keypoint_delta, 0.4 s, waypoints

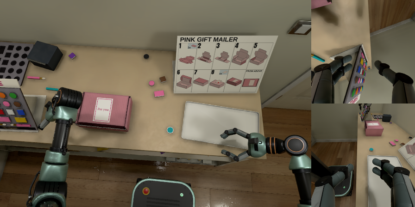R 277 853 142, -84 53 12, 10 -6 99, 44, tips 0 -31 145, 12 30 146, -12 30 147. L -455 859 245, -67 74 -10, -26 -36 -90, 52, tips 0 35 146, 12 -34 146, -12 -34 147. Base. Camera 1004, 0 94 34, 100 0 0

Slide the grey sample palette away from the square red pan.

R500500500501500504500500495t500501500i500500500m500499500 L523481488500499493502503501t500500500i500500500m500499500 B500500500
